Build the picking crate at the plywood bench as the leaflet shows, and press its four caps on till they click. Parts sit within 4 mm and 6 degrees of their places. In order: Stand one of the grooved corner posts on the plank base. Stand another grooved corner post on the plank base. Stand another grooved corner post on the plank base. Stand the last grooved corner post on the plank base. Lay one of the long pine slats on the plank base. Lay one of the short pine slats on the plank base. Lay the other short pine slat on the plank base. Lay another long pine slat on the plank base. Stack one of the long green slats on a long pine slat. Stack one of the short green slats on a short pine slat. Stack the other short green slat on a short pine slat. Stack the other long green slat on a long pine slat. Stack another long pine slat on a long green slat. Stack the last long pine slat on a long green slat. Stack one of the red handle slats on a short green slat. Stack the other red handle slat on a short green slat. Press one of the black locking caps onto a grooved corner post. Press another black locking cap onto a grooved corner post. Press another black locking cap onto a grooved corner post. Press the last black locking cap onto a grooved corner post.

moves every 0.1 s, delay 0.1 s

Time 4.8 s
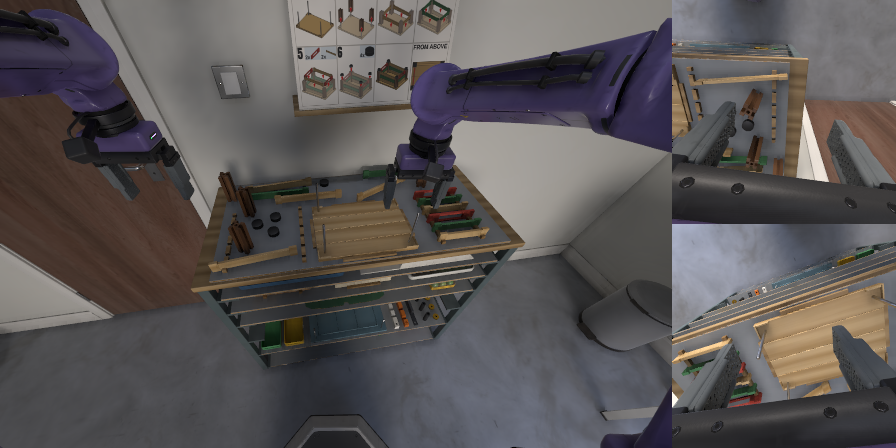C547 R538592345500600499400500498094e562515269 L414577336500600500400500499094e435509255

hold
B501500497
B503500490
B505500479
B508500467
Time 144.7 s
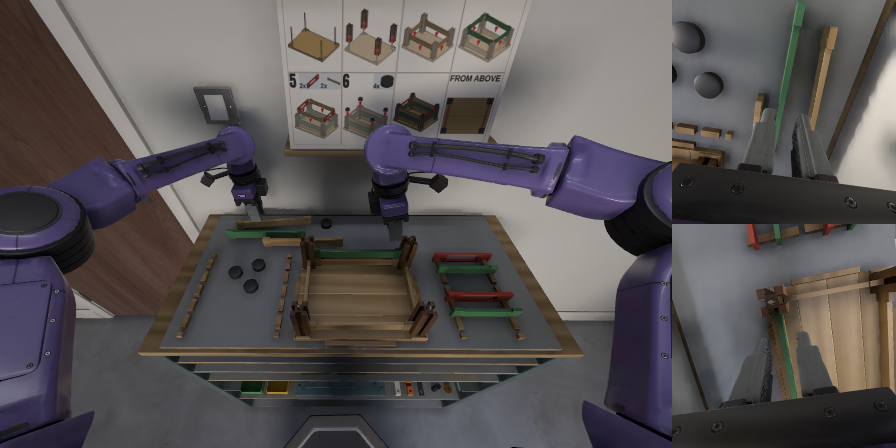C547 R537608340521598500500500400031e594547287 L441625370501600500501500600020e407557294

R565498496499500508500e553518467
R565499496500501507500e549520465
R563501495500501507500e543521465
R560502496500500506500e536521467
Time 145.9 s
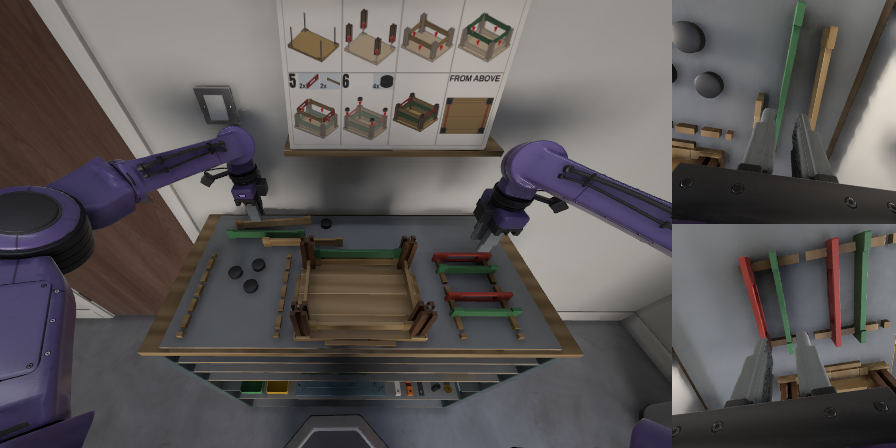C547 R585619338501600500500500400026e623565263 L441625370500600500501500600020e407557294

R504538499
R502537499
R500537499
R500536500
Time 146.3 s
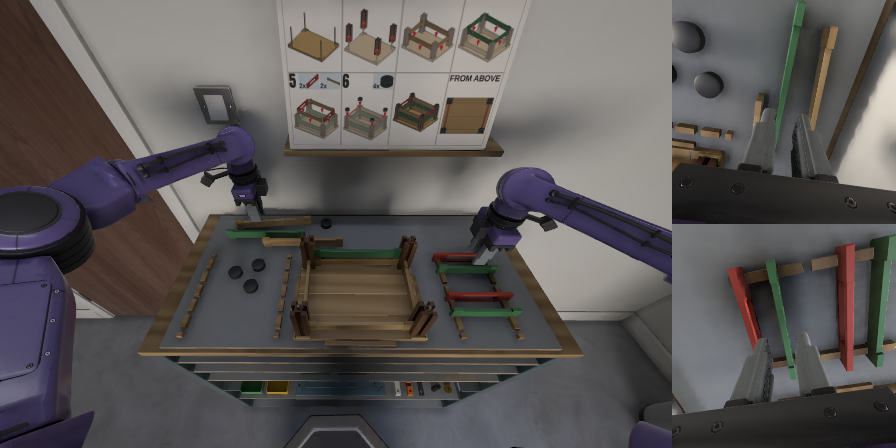C547 R586632337501600500500500400026e623569263 L441625370500600500501500600020e407557294

R500532500
R500527501
R500520500e500508502
R500514499
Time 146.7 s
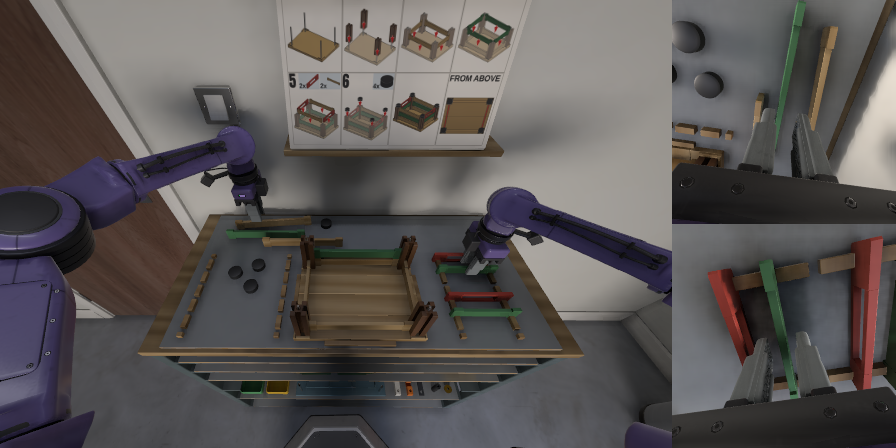C547 R586643338501600500500500400026e623571265 L441625370500600500501500600020e407557294

hold
R500503500
hold
hold
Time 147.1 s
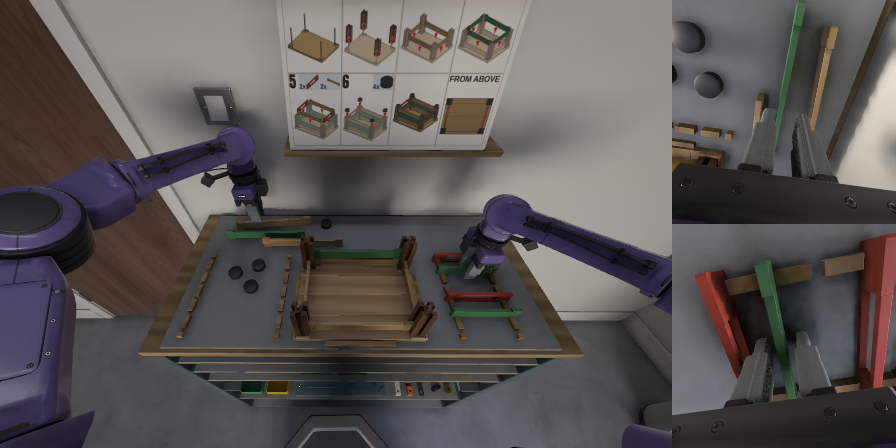C547 R586646337501600500500500400026e623572265 L441626370500600500501500600020e407557294

hold
R500499500500500500474
hold
hold
hold
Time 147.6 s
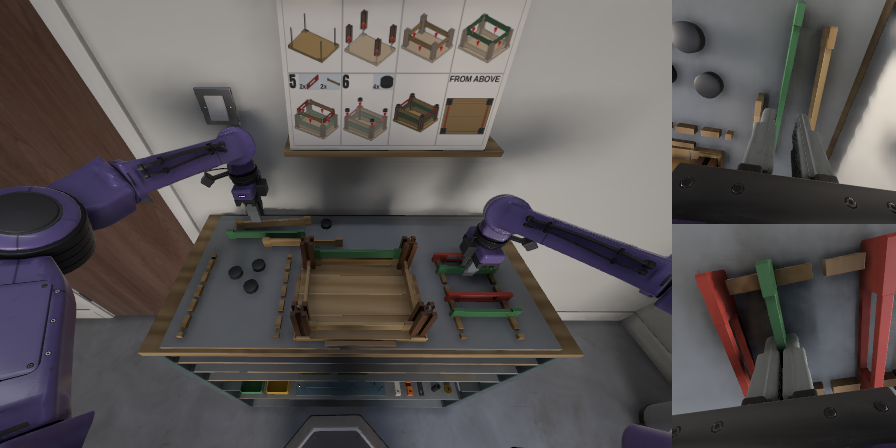C547 R586646337501600500500500400007e623572265 L441626370500600500501500600020e407557294

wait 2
R500497500
R500493500
R500486500
R500480499
R500471499
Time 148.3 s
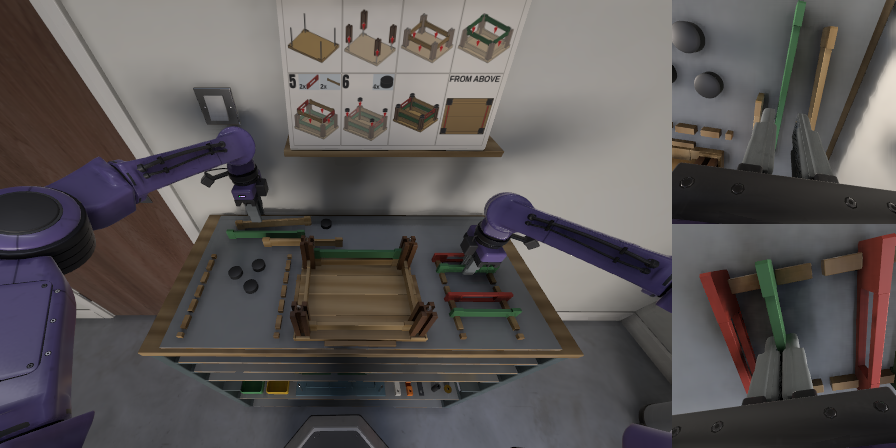C547 R586643337500600500500500400007e623571264 L441626370500600500501500600020e407557294

R499464500
R498460499500502500500
R497461498500504500500
R495466496500507500500
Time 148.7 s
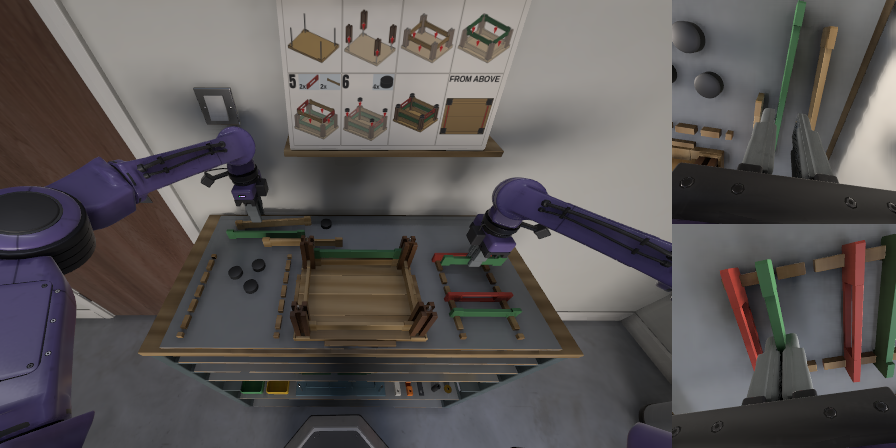C547 R586631337500600500499500400007e624568262 L441626370500600500501500600020e407557294

R494472495499509500500
R492476494499512500500
R491477493499515500500
R488476492500517500500e499494499
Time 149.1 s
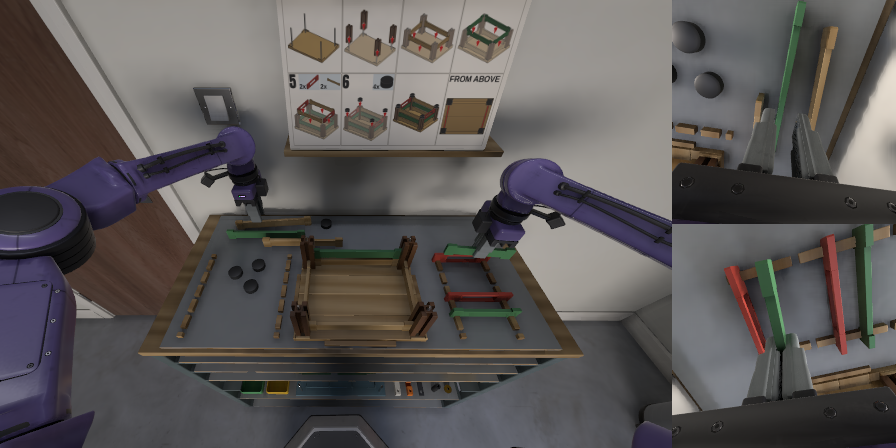C547 R584622336500600500487500401007e623565262 L441626370500600500501500600020e407557294

R485476491500518500500
R478477490500519500500
R471479490500520500500
R462483491499522500500
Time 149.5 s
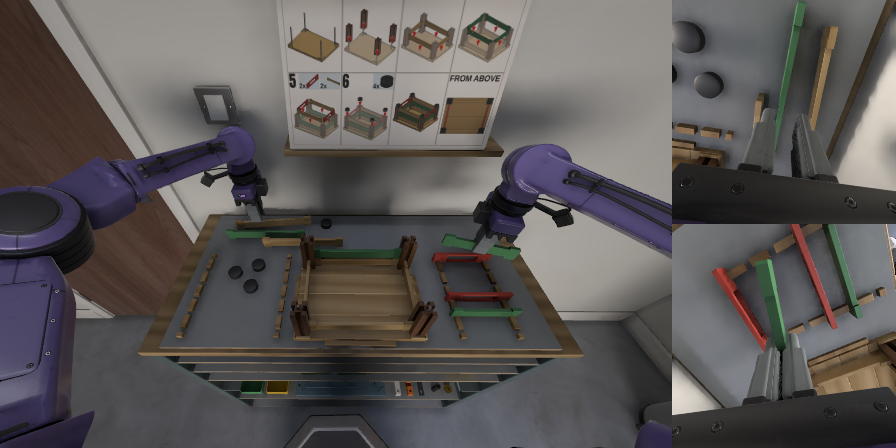C547 R578613333501600500467500406007e622562262 L441625370500600500501500600020e407557294

R455487491499522500500
R449489491499523500500
R446490491500522500500e480478520
R442491491500523500500e476477523
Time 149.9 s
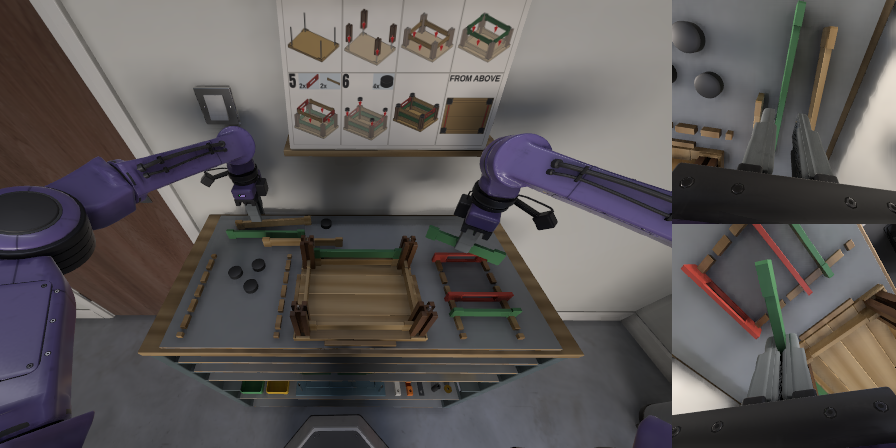C547 R563609329501600499443500418007e617554268 L441625370500600500501500600020e407557294

R439492491500523501500e471476524
R437494492500522501500e466474525
R436497493500522501500e462475525
R434499493500522501500e457476525
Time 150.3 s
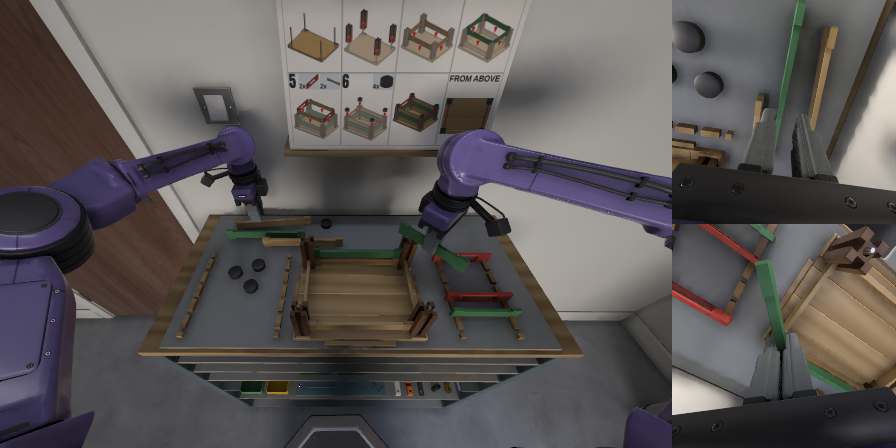C547 R540606326501600499422500438007e606545276 L441625370500600500501500600020e407557294

R432501492500522501500e452477525
R430501492501521501500e448478523
R430501492501521501500e445480521
R431501493501521501500e443483517
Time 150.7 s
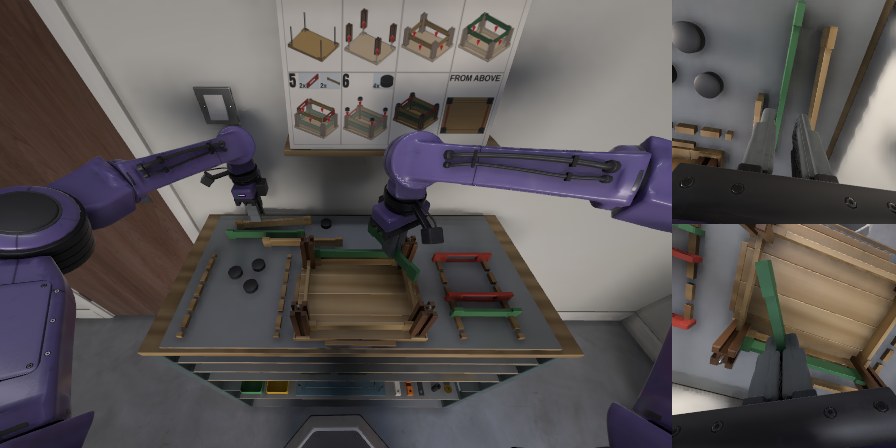C547 R520607324501600499410500456007e589537284 L441625370500600500501500600020e407557294

R433501494500521501500e442486514
R436501494500520501500e443489511
R440501494501518501500e445492508
R447502494501516501500e451495505
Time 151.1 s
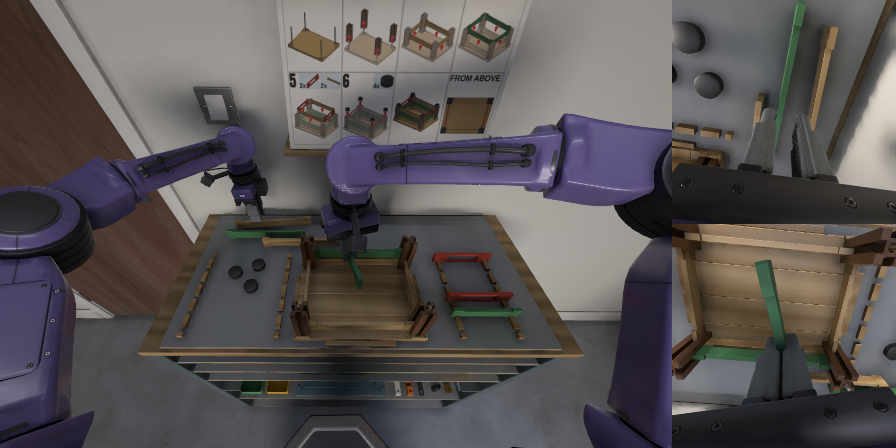C547 R498607322501600498402501479007e570533288 L441625370500600500501500600020e407557294

R454502495501514501500e458498502
R463501497500512501500
R471501498500509501500
R480505499500507501500
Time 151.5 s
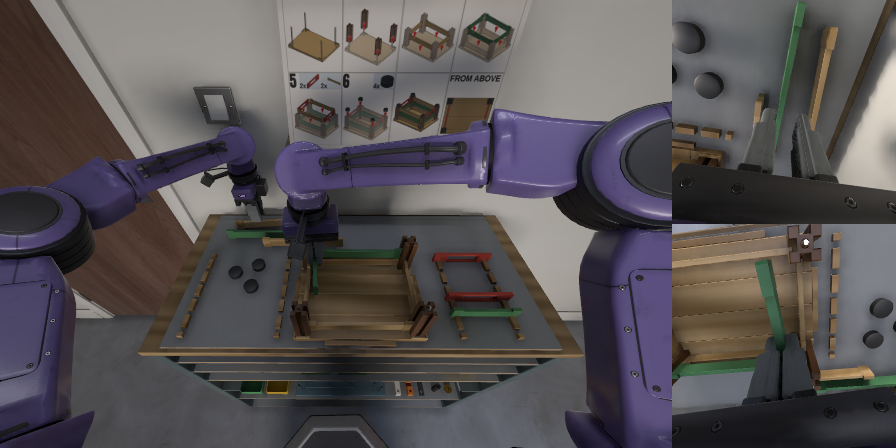C547 R483608320501600499400501495007e557532289 L441625370500600500501500600020e407557294

R487510499
R493513499
R497513500
R499511500
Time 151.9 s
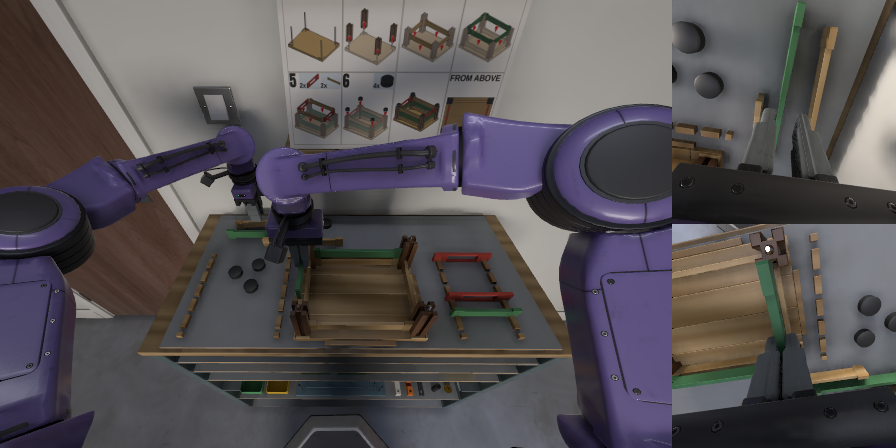C547 R479611320500600499400500500007e553533289 L441625370500600500501500600020e407557294

R500510501
hold
hold
hold
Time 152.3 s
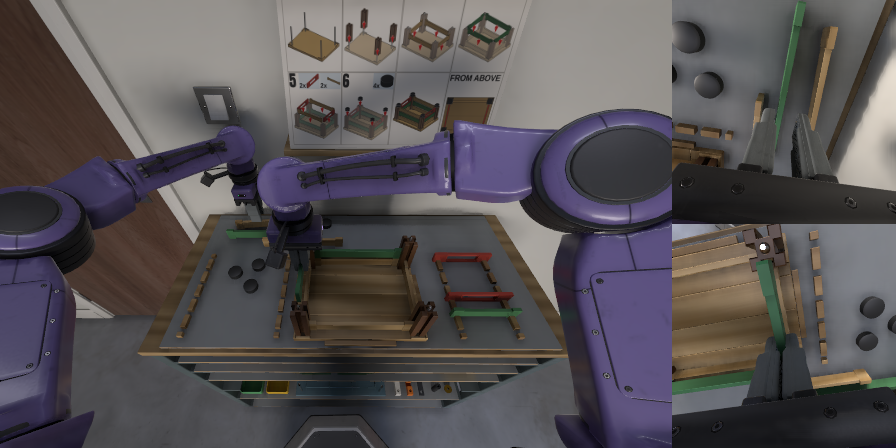C547 R479614320500600499400500500007e553534290 L441625370500600500501500600020e407557294

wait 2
R501501499501501500500
R501502498
R501503498
R500503499
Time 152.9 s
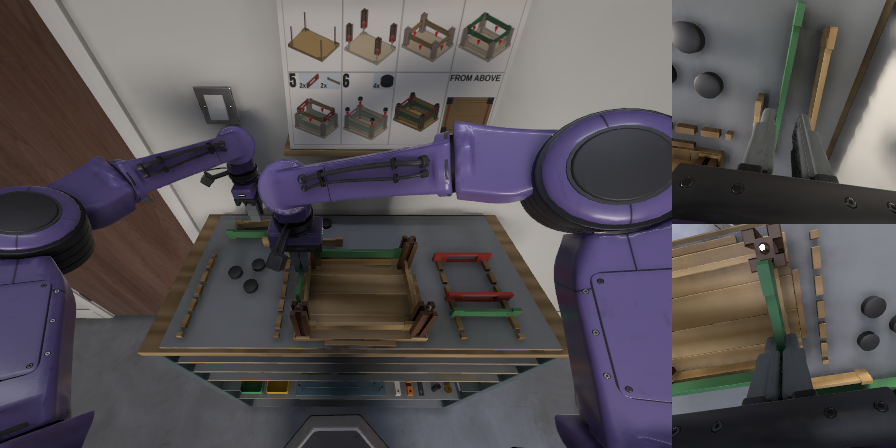C547 R479615320500600500400500501007e553534290 L441625370500600500501500600020e407557294

R500504500
R500505500
R500506500e500505504
R500505500
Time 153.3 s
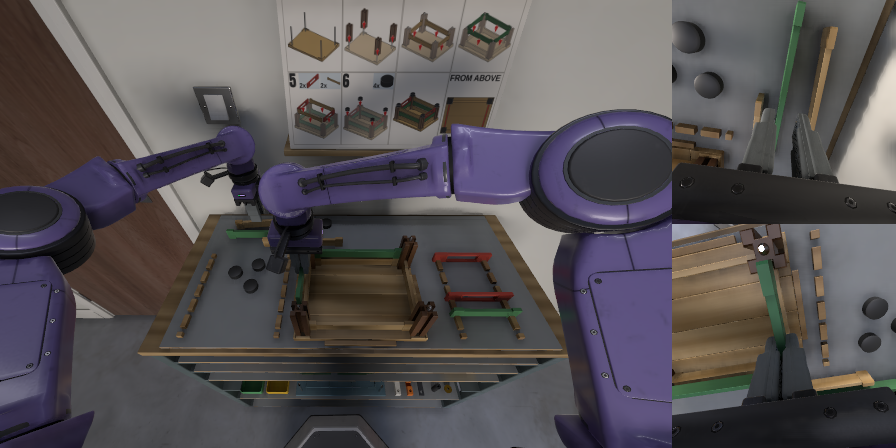C547 R479616320500600500400500501007e553535290 L441625370500600500501500600020e407557294

R500503500
hold
hold
R500500500
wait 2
R500503500
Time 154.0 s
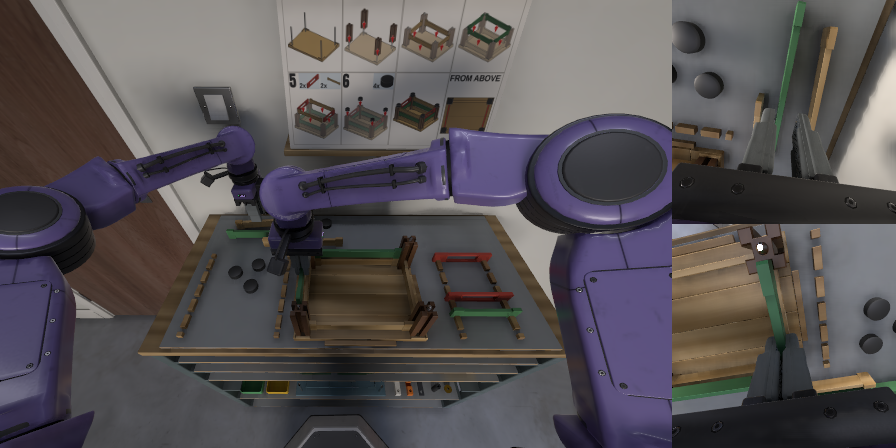C547 R479617320500600500400500501007e553535291 L441625370500600500501500600020e407557294

R500506500
R500511500
R501516500
R501521500
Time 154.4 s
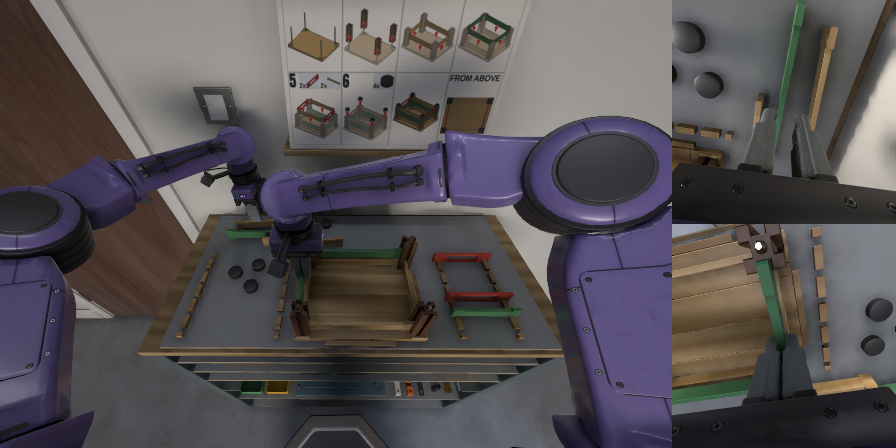C547 R479620320500600500400500501007e552537292 L441625370500600500501500600020e407557294

R501524500
R500525500
R499524500e496512507
R499520500
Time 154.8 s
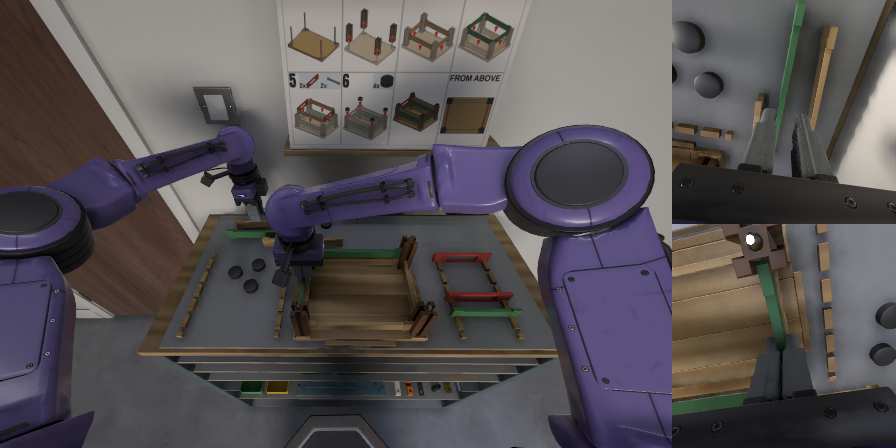C547 R479628320500600500400500501007e550540293 L441625370500600500501500600020e407557294

R499515500
R500510500
R500507500
hold
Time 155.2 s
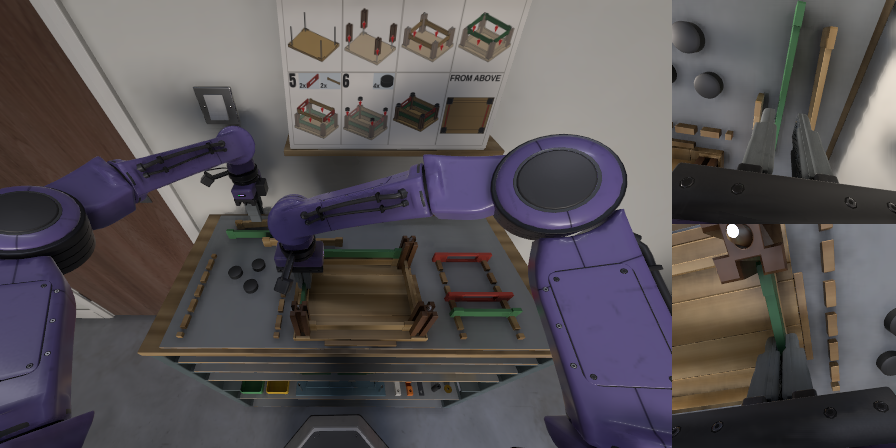C547 R479633320500600500400500501007e550542295 L441625370500600500501500600020e407557294

R500502500
hold
hold
R500502500500500500517
hold
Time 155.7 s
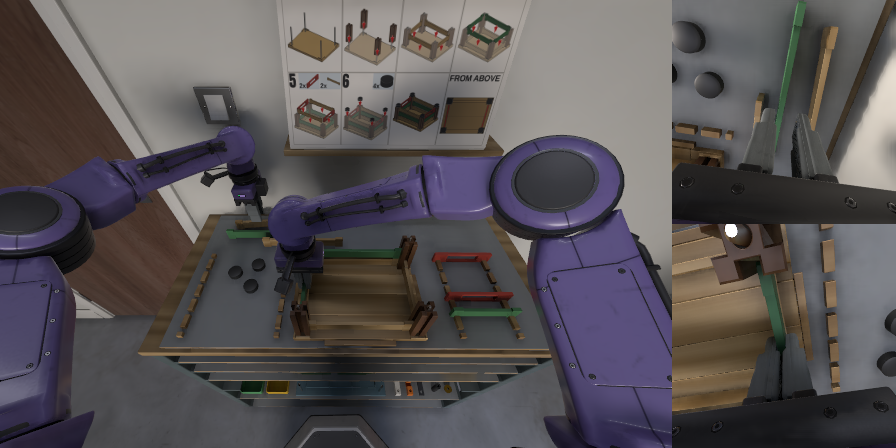C547 R479633320500600500400500501009e550542295 L441625370500600500501500600020e407557294

hold
hold
R501498499
R501495499
R501489499
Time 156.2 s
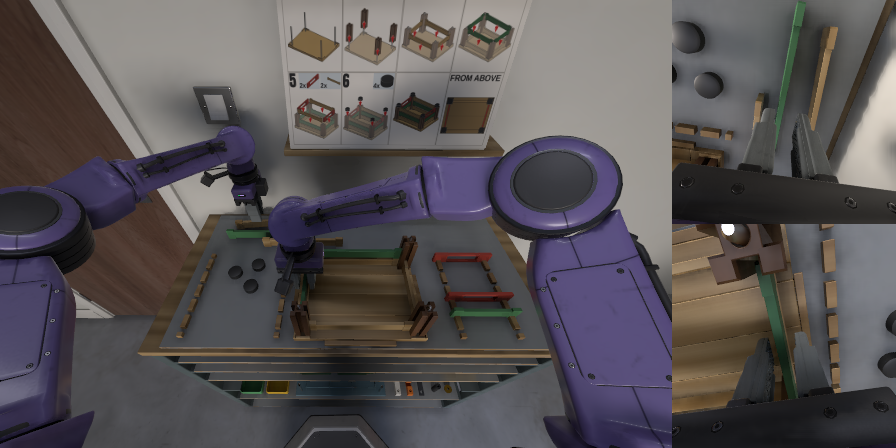C547 R479633320500600500400500501024e550542295 L441625370500600500501500600020e407557294

R500482500
R500476500
R500473500e506490495
R501475500e506492496
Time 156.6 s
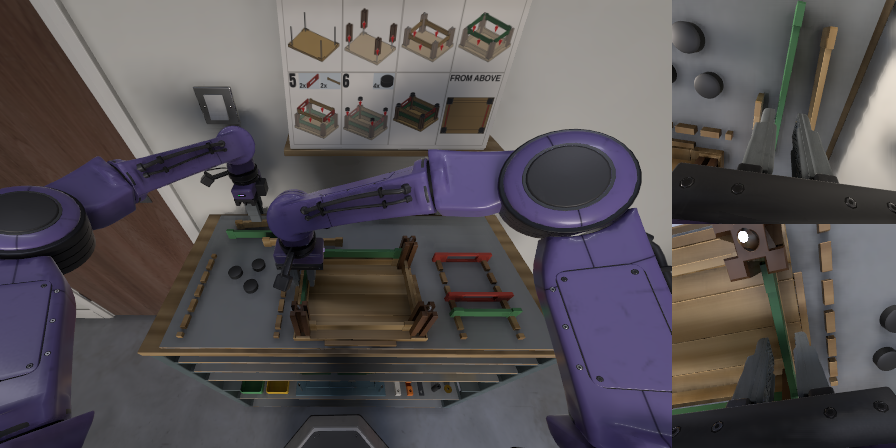C547 R479627320500600500400500501024e551538293 L441625370500600500501500600020e407557294

R501481500
R501488500
R500494500
hold
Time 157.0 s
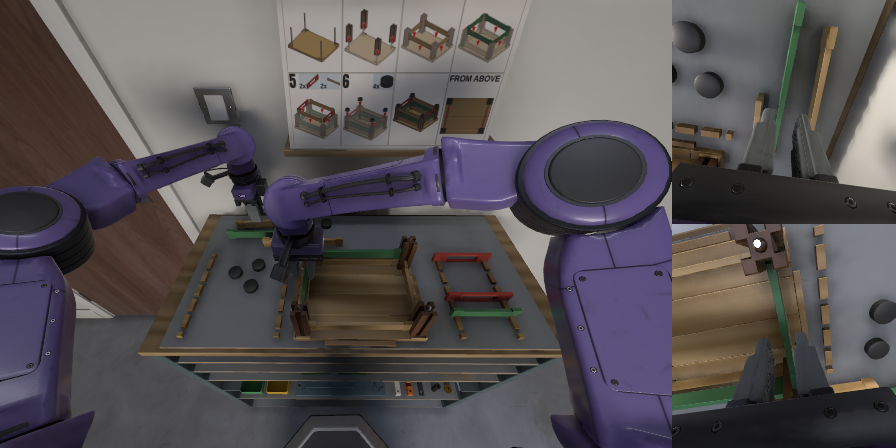C547 R479621320500600500400500501024e552537292 L441625370500600500501500600020e407557294

hold
hold
R502498500
R505495500500499500500
R509491500500497500500
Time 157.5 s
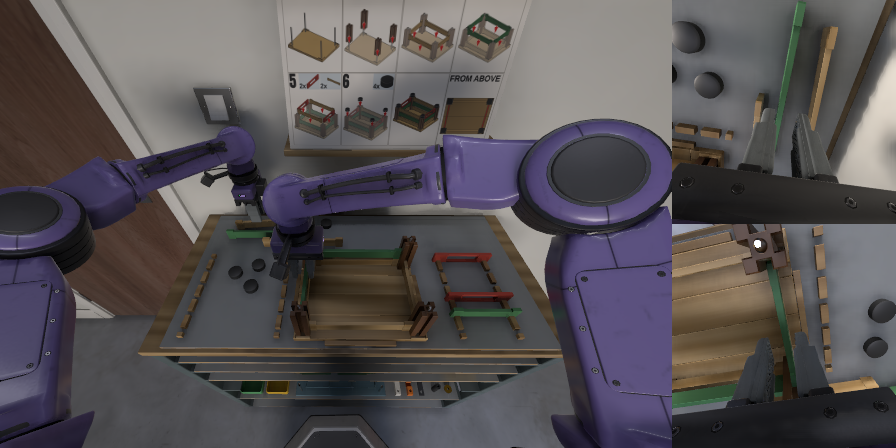C547 R479620320500600500400500501024e553537292 L441625370500600500501500600020e407557294

R513488500500496500500
R518484499500494500500
R523481499500493500500
R530479499500490500500e532494494
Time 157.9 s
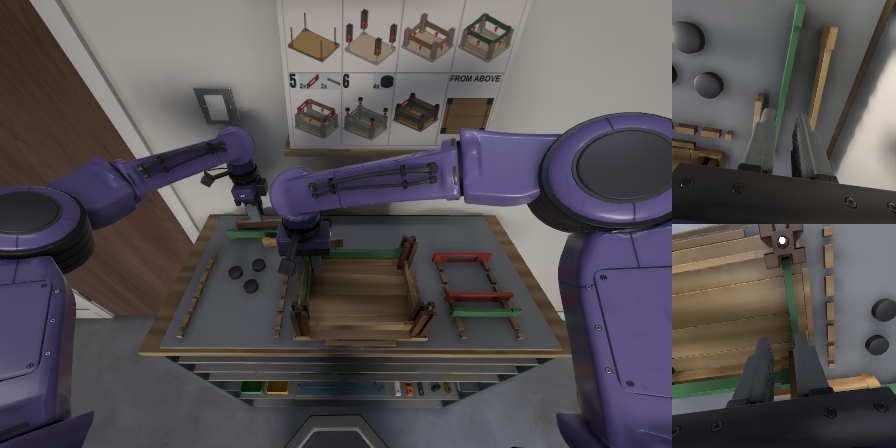C547 R484616320500600500400500495024e559534290 L441625370501600500501500600020e407557294

R536478499499488500500e538496493
R541482499499485500500e542499493
R544487499499483500500e543502492
R547493499500481499500e545506492
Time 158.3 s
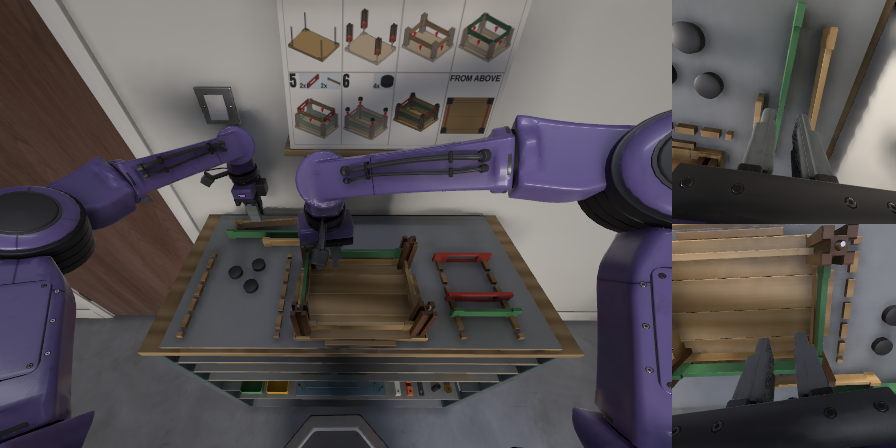C547 R496609320499600499402499481024e572533288 L441625370501600500501500600020e407557294

R549497499500480499500e546510491
R550499500500479499500e547513490
R551500499500478499504e547515488
R551501499500477499500e546517485
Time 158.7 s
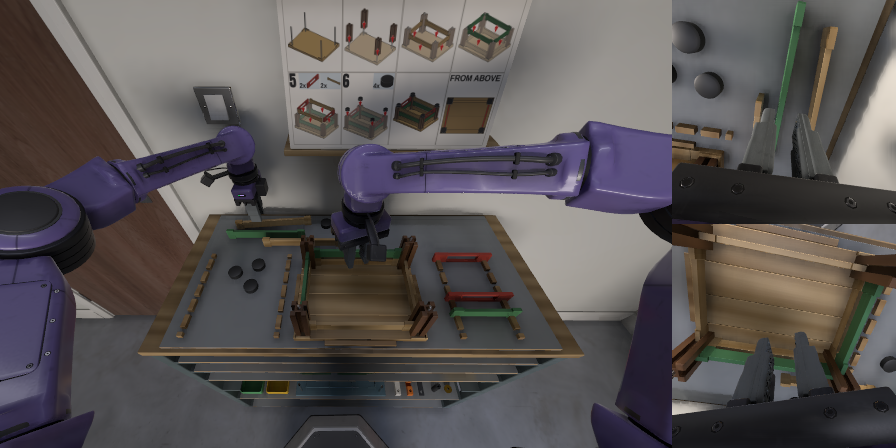C547 R512608320500600500409500459024e588537284 L441625370501600500501500600020e407557294

R552501498500477499500e545518482
R552500498499478499497e543519480
R551499499499478499500e541520478
R550500498499478499500e538522477
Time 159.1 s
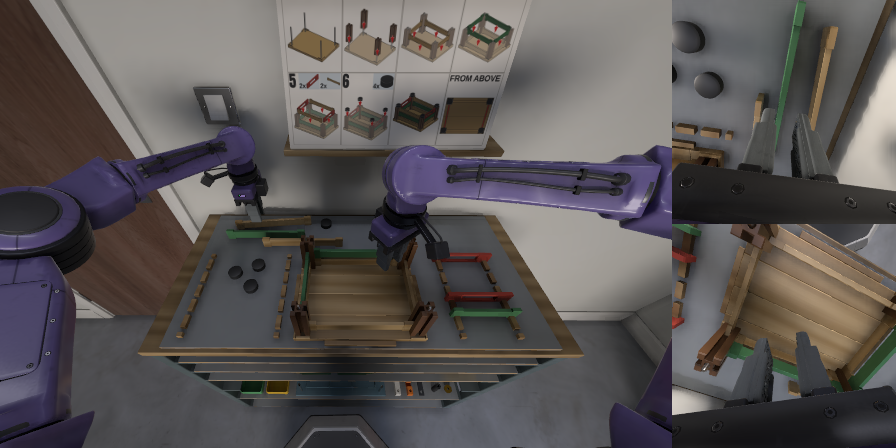C547 R529608319500600500422500437025e603544278 L441625370501600500501500600020e407557294

R550502498500478499500
R549503497500478499500
R549503496500478499500
R548504495500478499500
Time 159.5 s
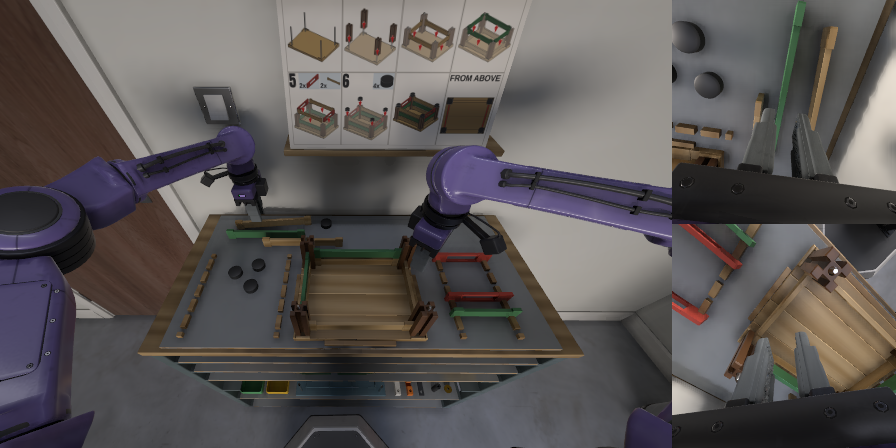C547 R546608319500600500441500419025e615551269 L441625370500600500501500600020e407557294

R548506494500478499500
R547508494499479499500
R547510494499479499500
R544512492499481499500
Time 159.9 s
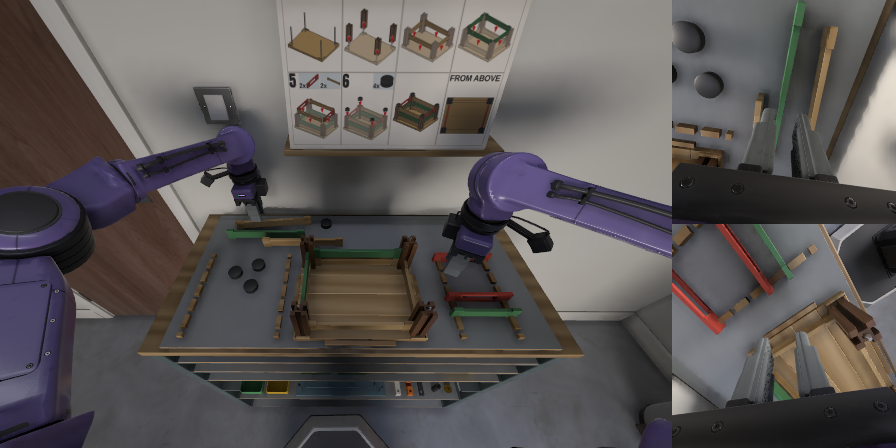C547 R561610317500600500463500407025e624560259 L441625370500600500501500600020e407557294

R540515490500482500504
R535518487500484500500
R531522486500485499500
R529527485500487499497
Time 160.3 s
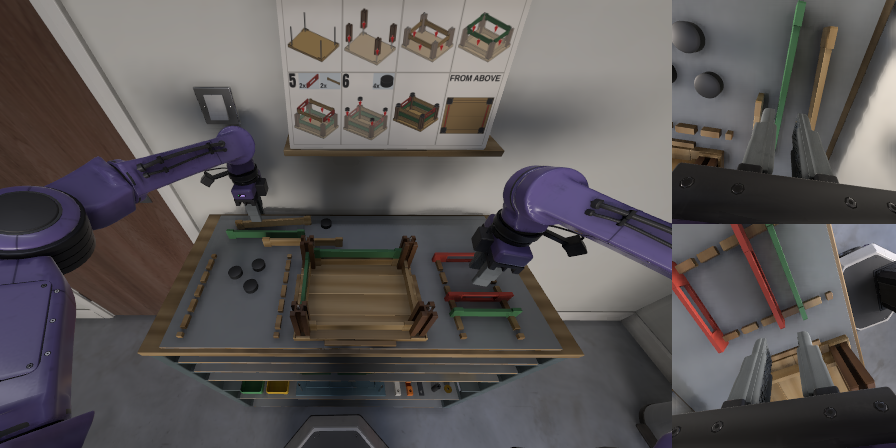C547 R575615314500600500483500402029e629569248 L441625370500600500501500600020e407557294

R527530485500488499500
R523533486500490500500
R517534489500492500500
R511533492
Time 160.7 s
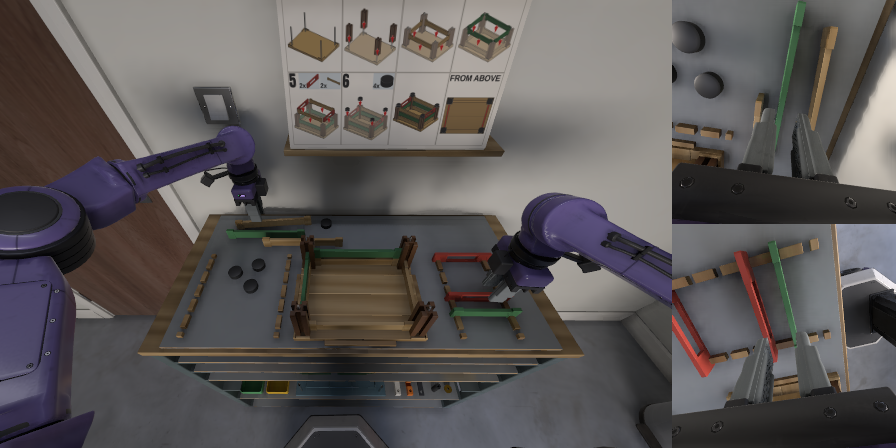C547 R583625309500600500496500400026e631578239 L441625370500600500501500600020e407557294

R506531496500497499500
R502529499
R500528500
R500527500
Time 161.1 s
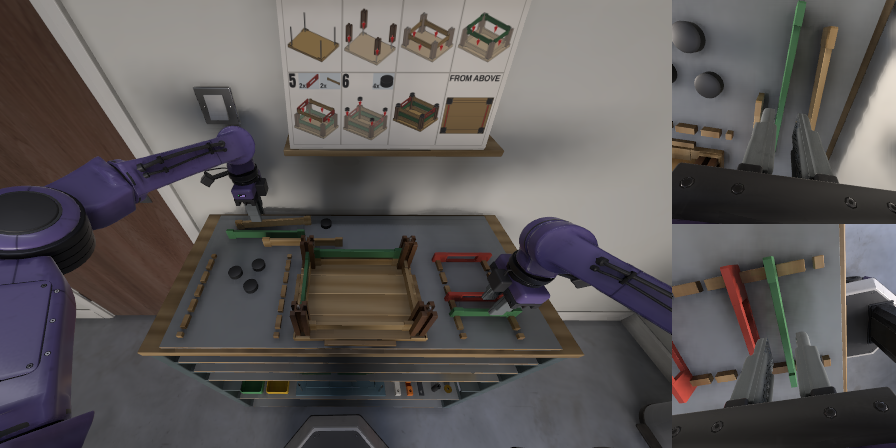C547 R585636308501600500500500400026e631580237 L441625370500600500501500600020e407557294

R501524500
R501518500
R501512500
hold
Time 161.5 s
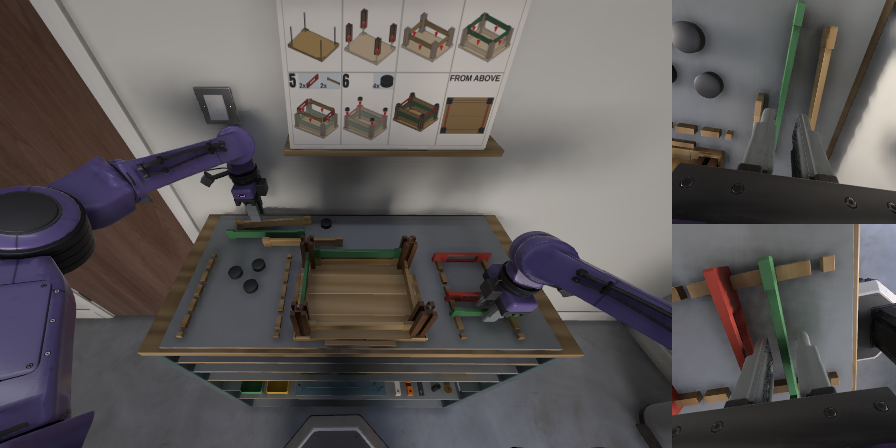C547 R586644308501600500500500400026e631580238 L441625370500600500501500600020e407557294

R500503500
hold
hold
hold
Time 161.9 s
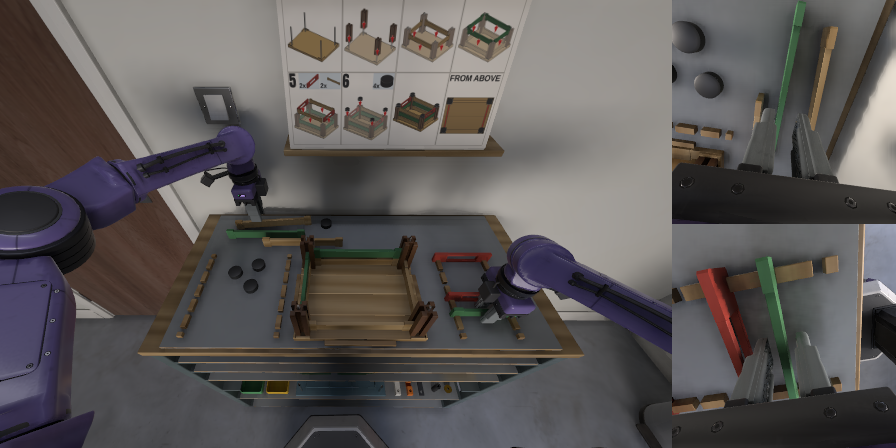C547 R586645308501600500500500400026e631580238 L441625370500600500501500600020e407557294

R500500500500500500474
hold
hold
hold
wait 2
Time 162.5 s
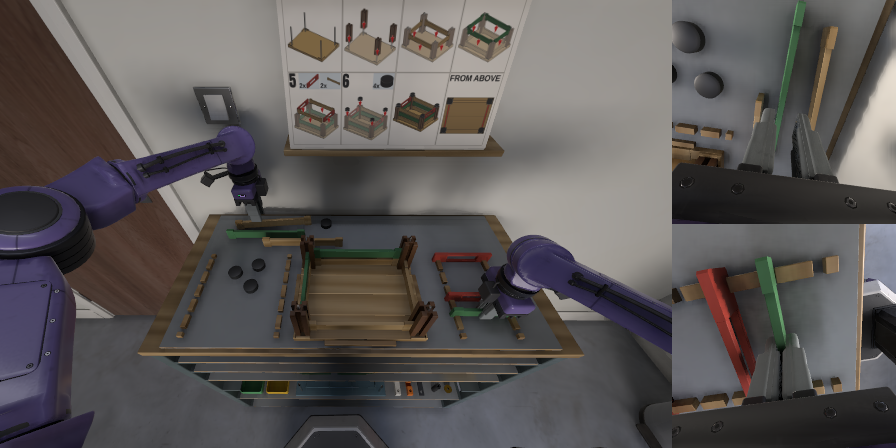C547 R586645308501600500500500400007e631580238 L441625370500600500501500600020e407557294

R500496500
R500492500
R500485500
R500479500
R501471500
